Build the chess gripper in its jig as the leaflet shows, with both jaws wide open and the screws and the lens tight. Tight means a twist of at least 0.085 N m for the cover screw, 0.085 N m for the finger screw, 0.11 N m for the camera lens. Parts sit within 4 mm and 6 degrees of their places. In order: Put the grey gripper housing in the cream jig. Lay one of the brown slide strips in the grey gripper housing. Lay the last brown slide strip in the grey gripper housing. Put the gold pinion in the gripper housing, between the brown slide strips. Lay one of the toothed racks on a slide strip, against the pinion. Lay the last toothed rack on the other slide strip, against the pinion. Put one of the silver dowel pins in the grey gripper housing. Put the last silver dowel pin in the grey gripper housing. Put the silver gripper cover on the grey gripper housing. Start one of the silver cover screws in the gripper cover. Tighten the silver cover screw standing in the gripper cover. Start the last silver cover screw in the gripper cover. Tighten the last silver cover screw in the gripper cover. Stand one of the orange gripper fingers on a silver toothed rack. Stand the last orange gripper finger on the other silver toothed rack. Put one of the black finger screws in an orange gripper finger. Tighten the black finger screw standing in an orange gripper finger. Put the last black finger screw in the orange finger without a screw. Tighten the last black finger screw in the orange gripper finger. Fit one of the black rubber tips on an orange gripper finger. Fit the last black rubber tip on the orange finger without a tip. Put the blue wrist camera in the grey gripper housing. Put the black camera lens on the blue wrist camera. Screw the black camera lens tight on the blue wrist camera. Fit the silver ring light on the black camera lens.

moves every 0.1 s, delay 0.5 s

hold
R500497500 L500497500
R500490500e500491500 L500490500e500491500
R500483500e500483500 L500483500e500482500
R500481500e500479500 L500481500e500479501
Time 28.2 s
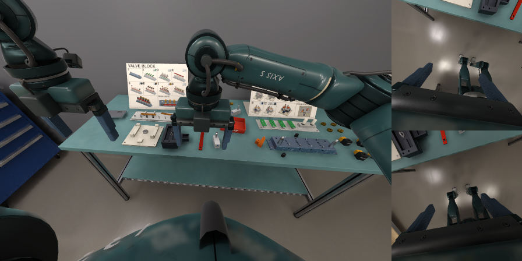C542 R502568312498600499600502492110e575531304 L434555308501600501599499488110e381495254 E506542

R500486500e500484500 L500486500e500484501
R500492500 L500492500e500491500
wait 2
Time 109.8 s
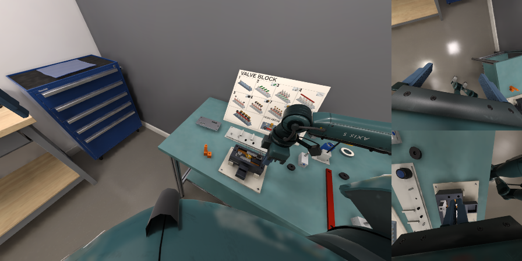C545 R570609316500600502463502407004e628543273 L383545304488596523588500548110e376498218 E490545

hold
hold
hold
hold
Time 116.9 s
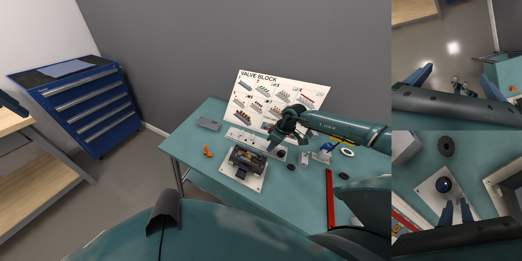C545 R594627346501600501422501438018e623551282 L383545304488596523588500548110e376498218 E490545

hold
hold
hold
R500498500
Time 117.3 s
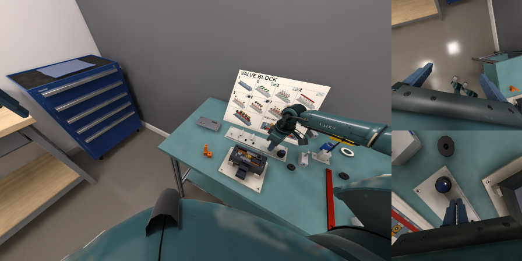C545 R594627346501600501422501438005e623551282 L383545304488596523588500548110e376498218 E490545

R500494500
R500487500
R500481499
R500475500
R500473500
R500478500
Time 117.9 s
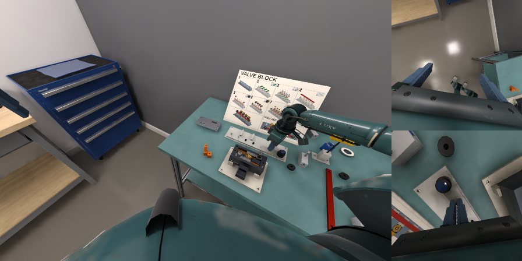C545 R594627346501600501422501438004e623551282 L383545304488596523588500548110e376498218 E490545

R500487500
R500494500
hold
hold
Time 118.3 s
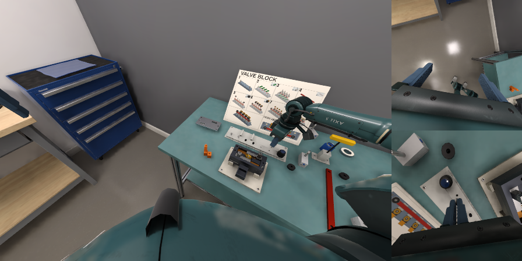C545 R594619346501600502422502438004e624548281 L383545304488596523588500548110e376498218 E490545

hold
B504499500
B516497500
B531495500
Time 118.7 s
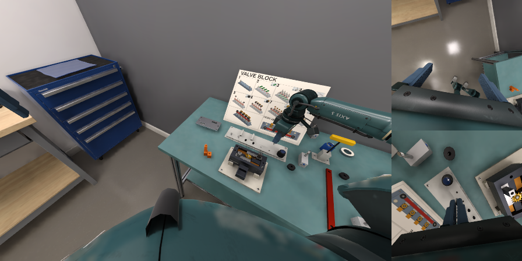C545 R594613346501600501422501438004e625546280 L383545304488596523588500548110e376498218 E490545

R500502503 B541493500
B540493501
B528495501
B512498500
hold
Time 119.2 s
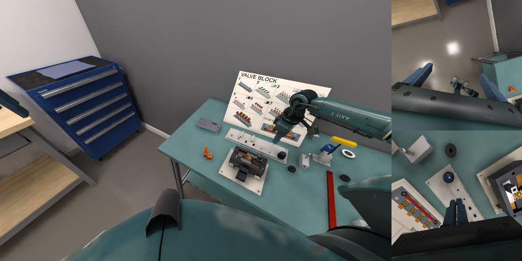C545 R593615347501600502422502437004e624549282 L382548304487596524588500548110e376501219 E490545

hold
hold
hold
hold
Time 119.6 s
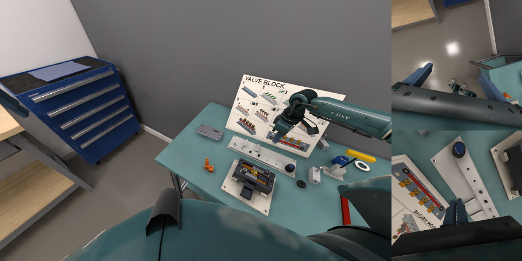C545 R594616350501600501421501438004e624550282 L383549309488597523588500547110e375501222 E490545

hold
R495498497500498500500
R488495494500495500500
R479491490500491500500
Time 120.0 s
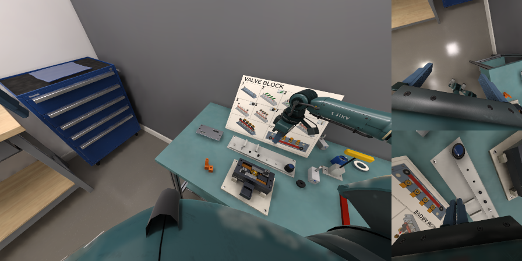C545 R592614347501600501422501438004e622547281 L381546306488596523588500547110e374499220 E490545

R470490485500487500500
R463491481500483500500
R460493479500480500500
R458495478499479500500
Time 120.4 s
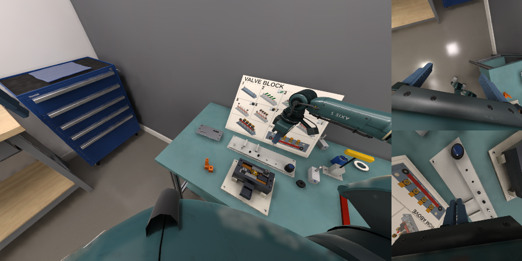C545 R591613346501600501423501436004e622547281 L381546306488596523588500547110e374499220 E490545

R457497478499479500500
R460498480500481500500
R462499481500483501500
R467501483500486501500
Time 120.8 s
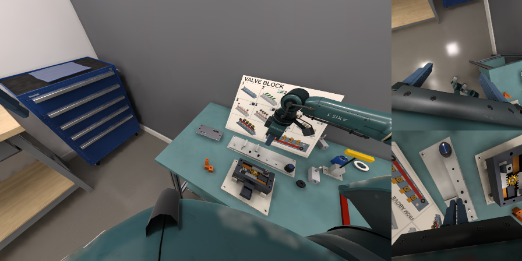C545 R577609340501600502438502421004e622547281 L381546306488596523588500547110e374499220 E490545

R472504486500489500500
R480506490499493500500
R488508494499496500500
R495508498500498500500
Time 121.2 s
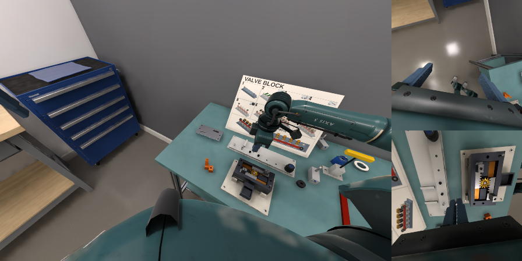C545 R560608331500600502464502407004e619550286 L381546306488596523588500547110e374499220 E490545

R499506499
R500503500
hold
hold
